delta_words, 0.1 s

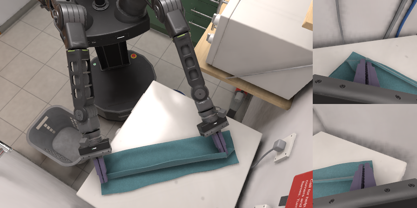R -188 923 136, 23 53 -81, -96 0 -27, 3. L 281 923 242, 40 53 -75, -88 -1 -48, 3. Camera 1810, 1 90 44, 100 -1 0

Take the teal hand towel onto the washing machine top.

R down 2 near 2 tipaway 0 close 3 L right 1 down 2 near 2 tipaway 0 close 3
